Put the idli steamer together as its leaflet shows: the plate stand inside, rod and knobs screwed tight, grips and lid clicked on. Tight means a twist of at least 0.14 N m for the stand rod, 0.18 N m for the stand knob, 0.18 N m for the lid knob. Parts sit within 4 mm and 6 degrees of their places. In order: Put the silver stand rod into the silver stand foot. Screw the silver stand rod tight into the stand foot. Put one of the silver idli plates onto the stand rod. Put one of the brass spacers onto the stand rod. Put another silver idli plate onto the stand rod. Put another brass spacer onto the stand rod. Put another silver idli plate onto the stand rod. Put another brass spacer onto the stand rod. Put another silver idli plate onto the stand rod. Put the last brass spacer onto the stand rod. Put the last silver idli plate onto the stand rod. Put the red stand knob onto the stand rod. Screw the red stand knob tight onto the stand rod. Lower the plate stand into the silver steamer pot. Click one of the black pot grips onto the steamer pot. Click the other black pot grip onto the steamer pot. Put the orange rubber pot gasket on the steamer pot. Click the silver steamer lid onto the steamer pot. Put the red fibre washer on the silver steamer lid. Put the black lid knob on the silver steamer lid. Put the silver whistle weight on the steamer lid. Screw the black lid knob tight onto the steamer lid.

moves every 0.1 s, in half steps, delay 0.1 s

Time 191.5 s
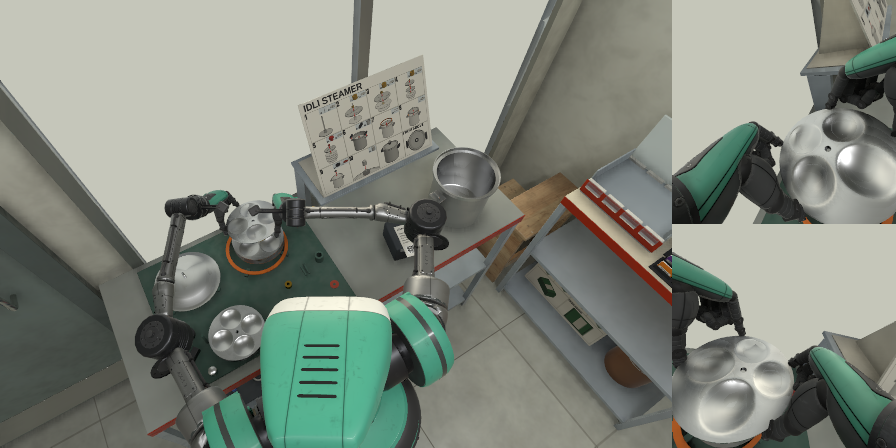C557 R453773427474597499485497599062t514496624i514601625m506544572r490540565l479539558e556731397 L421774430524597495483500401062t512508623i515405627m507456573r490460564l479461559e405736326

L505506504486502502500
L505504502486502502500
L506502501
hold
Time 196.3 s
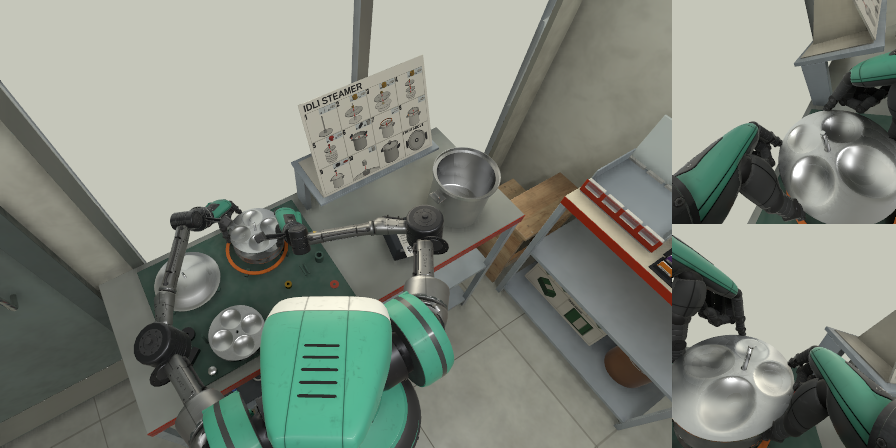C557 R453787426470594518486477596062t514495624i514600625m506544572r490540565l479539558e557737397 L421785430523597501480506402061t511507623i514405627m507456572r490459564l479461558e402742322

R501510498498496499500 L503510499
R501506498495494498500 L503508499
R501502498492494498500 L504508500
R503502499490496498500 L504508500
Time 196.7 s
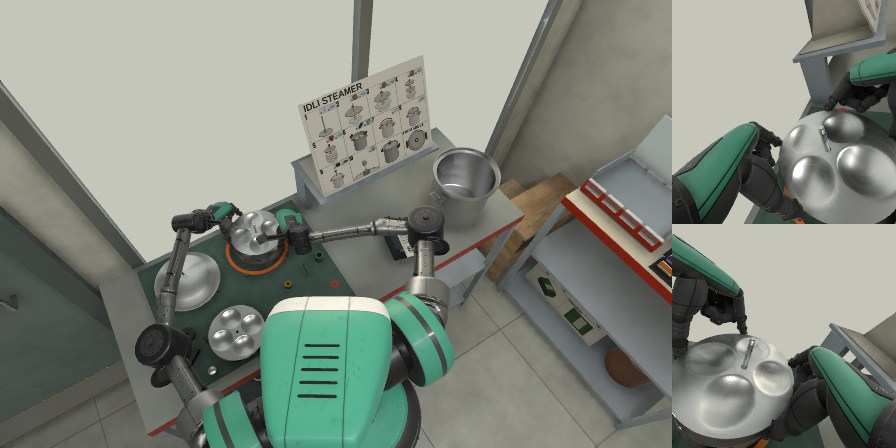C557 R453789426470594514482480596061t515496624i514601625m506544572r490540565l479539558e558738396 L422787430523597501480506402061t512507623i514405627m507456572r490459564l479461558e402744322

R502502501488496497500 L502508501500502500500
R502502501488498497500t499500500 L500506500
R504500502487500499500 L498504499500504500500
R508496502487502499500 L496502500498504499500
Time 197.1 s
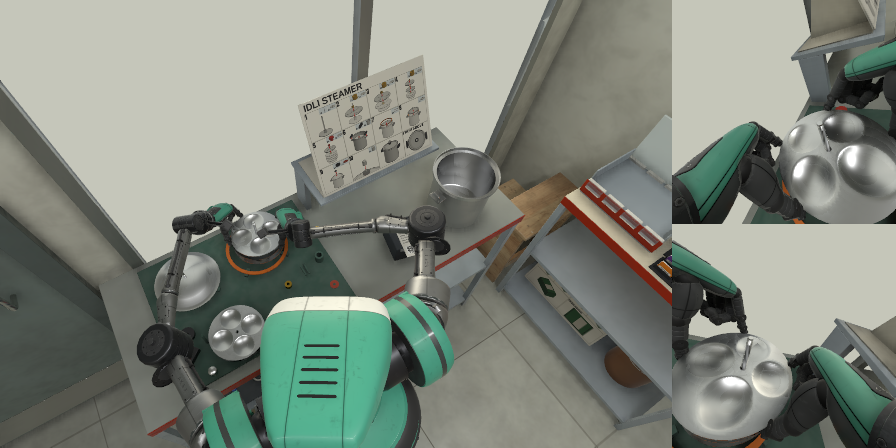C557 R454790426472596506481488597061t515496624i514600625m506544572r490540565l479539558e559738396 L421789430523597501479506403061t512507624i515405627m507456572r490459564l479461558e402745322

R516492503486506496500 L484502501495504496500t502498501
R525490503487510494500e506484501 L474500504492502494500
R523486504 L479492503494502495500
R516482503497502497500t500499500i500501500m500500502r500500501l500500501 L488484503
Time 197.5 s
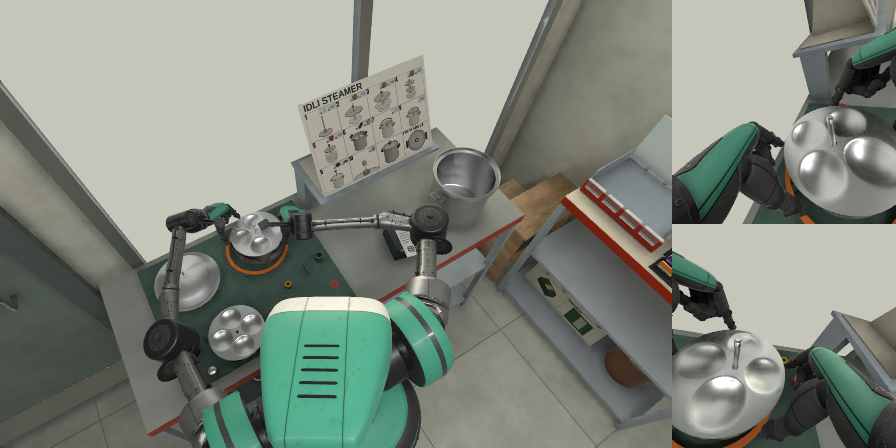C557 R458789427474597499486497599060t515496624i515599626m506544572r490540565l479539558e560736396 L418789430526597496476503403058t514504625i515406627m507456572r490459564l479461558e406744325

Rt500501500 L493486501t501501500i500495499m499500502r500501502l500500501
R501494498m500500501 Lt501500500i500494498m500500501r500501501
Rm500500499r500500499l500500499 Ll500499500
Lm500500499r500500499l500500499
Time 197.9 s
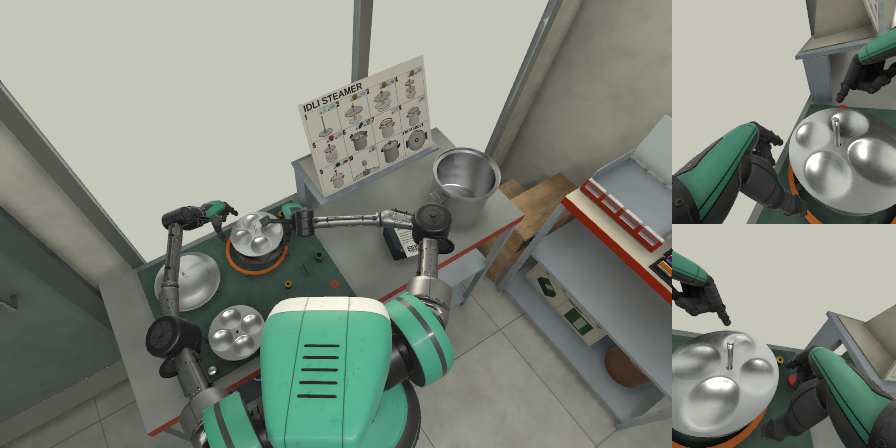C557 R459787427476597498486498599059t515497624i515599626m506543574r490540566l479539559e561734396 L417787430526596496476503403059t515505625i515403626m506457573r490460565l479461559e407743327

Rm500500499 Li500496499
hold
hold
R496504505502494501500 L503502493497492501500
R491508509501488503500 L508508486497486501500
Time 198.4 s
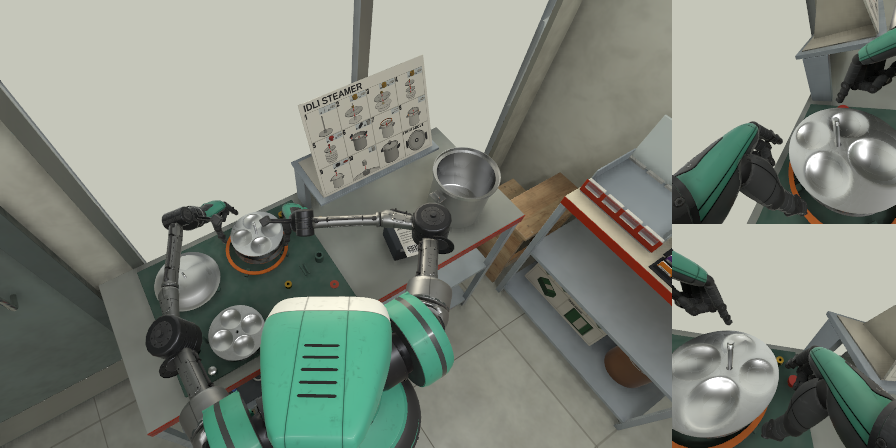C557 R459787427476597498485498599059t515497624i515599626m506543573r490540565l479539558e561735396 L417787430526596496476502403061t515504625i515400626m506457573r490460565l478461558e406743326

R488510508499490502500 L512512488498490499500
R484506501 L514508493
R482504496 L517504497e495496496
R484500497 L517500497
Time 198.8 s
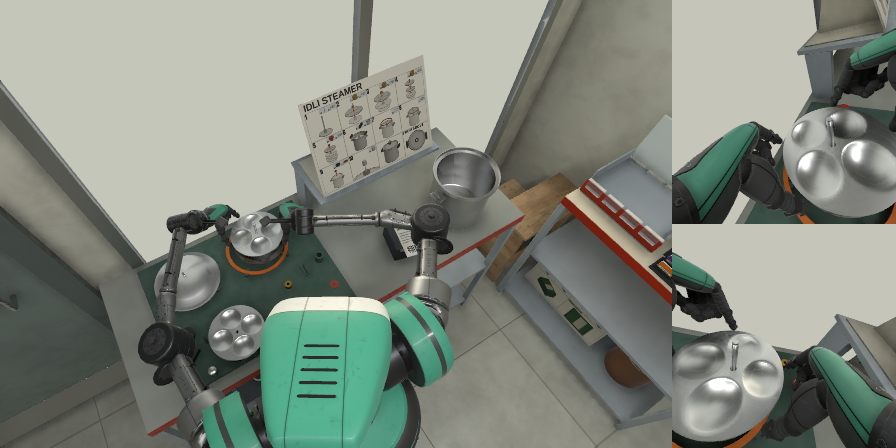C557 R456789428475597497480498598059t515497624i515599626m506543573r490540565l479539558e560735396 L419789428526596496482501402061t515504625i515400625m506457573r490460565l478461558e403745323

R488498497 L512498497
L508498497
R498498495502506501500t502501501 L505498502500506500500
R500498491502512501500 L506498507500512500500
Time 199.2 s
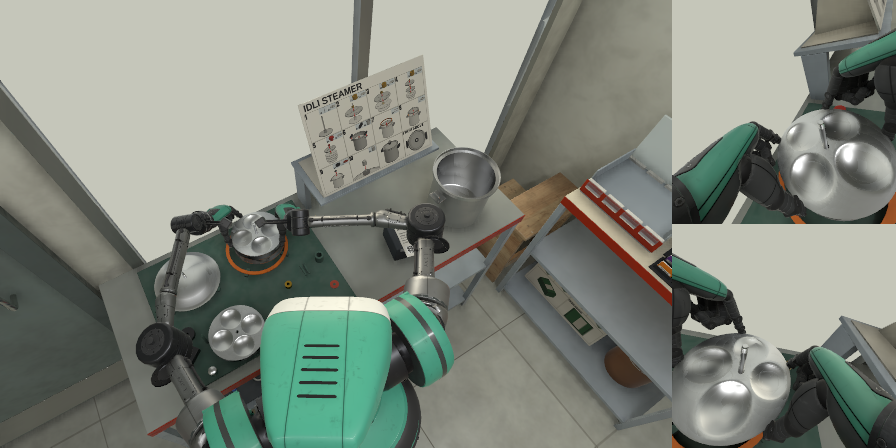C557 R454789428475597497480498598060t512496624i515599626m506543573r490540565l479539558e557736397 L421789428526596496482501402061t514505625i515399625m506457573r490460565l478461558e402744322

R501500494500510500500 L504500506
R503500499t503502500 L501500503t503499500
R506502501 L496502500
R511502501 L490502502
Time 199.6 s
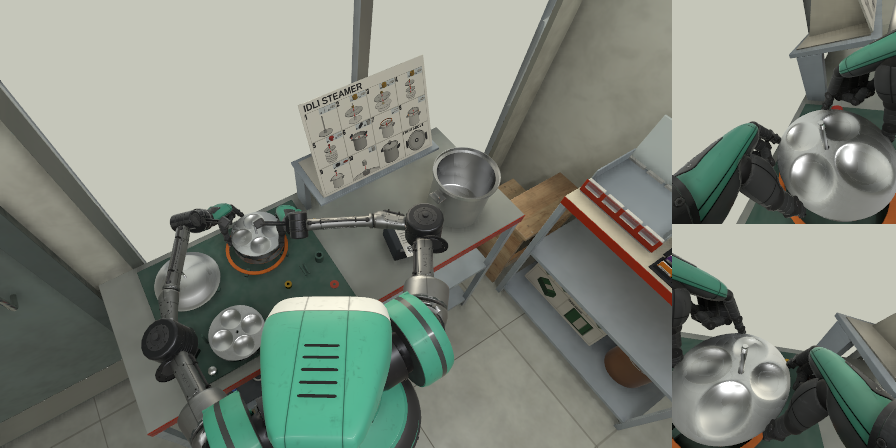C557 R454789427475597499485497599060t513496624i515599626m506543573r490540565l479539558e557736397 L421789429526596495477501403062t514505624i515399625m506457573r490460565l478461558e405744325

R519502502 L483502503t500499500
R523498502 L480496506i500501500
R522490501t500499500 L480490504t499499500
R517484501t500498500i500502499m500500502r500500502l500500501 L486484502t500501500i500501500m500500502r500500502l501500501
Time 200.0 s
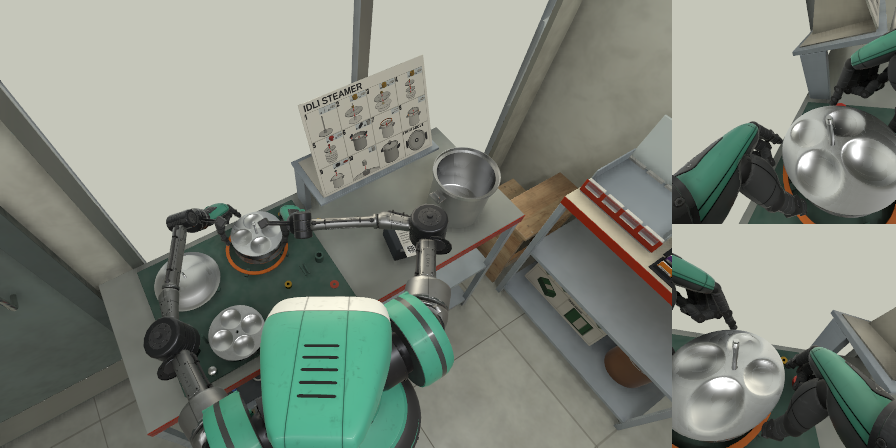C557 R458789427475597499485497599059t515498624i515599626m506543573r490540565l479539558e561736396 L418789430526596495477501403059t515504624i515402626m506457573r490460565l478461558e407743326

R509486500t500498500 L491486500t500499500i500496499m500500501r500500501
R502494501i500502499m500500501l500500501 Li500495499r500499500
Ri500501499 Lt500499500m500500499l500500499
Ri500502499
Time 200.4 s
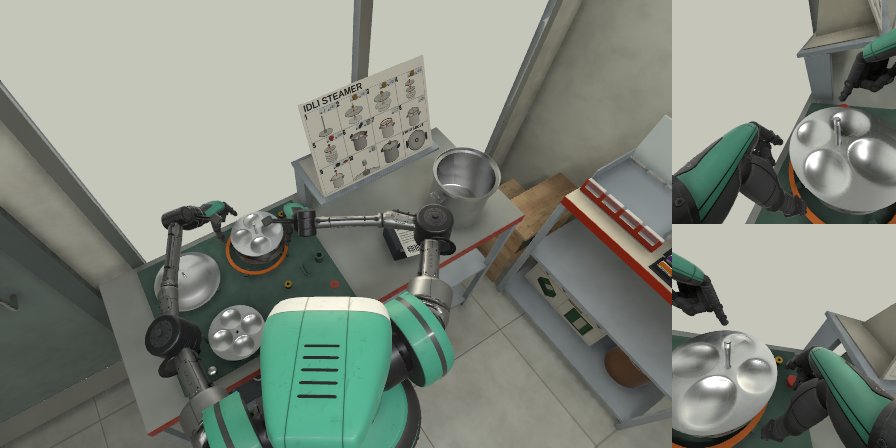C557 R460787427475597499485497599060t515495624i515597626m506543574r491540566l479539559e562735396 L416787430526596495477501403059t515503624i515401626m506457574r490460565l479461559e407742327

Lm500500499r500500499
Ri500503499 Lt500502500i500501500m500500501r500500501l500500501
Ri500504499 Li500500499
Ri500503499
R499496502t500503500i500505498 L501496498i500501500
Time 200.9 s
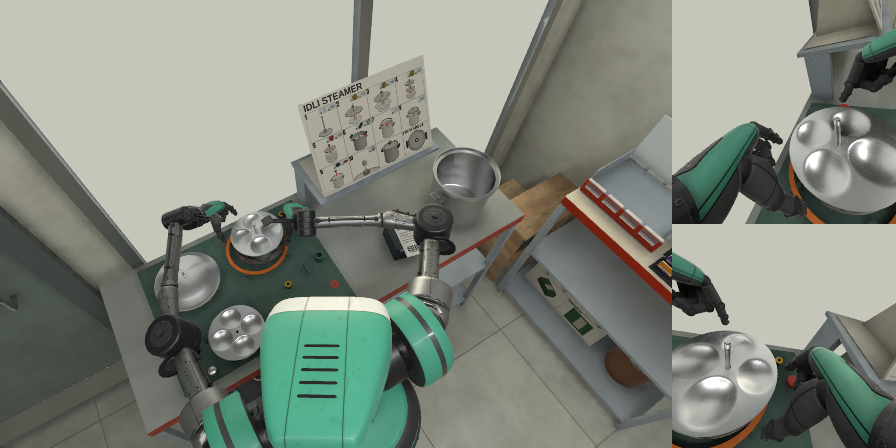C557 R460787427475597499485497599059t515495624i515595627m506543574r490540566l479539559e562735396 L416787430526596495477501403061t515505624i515400625m506457574r490459566l479461559e407742327

R497482512500498500500t500508500i500499499 L499480493500498500500
R492470527499496497500t500510496i500496498 L495464482500494500500
R486482551500492496500t500511489e480486504 L490472458500484500500
R480506572500488496500t501512483e469494506 L489492433500476500500
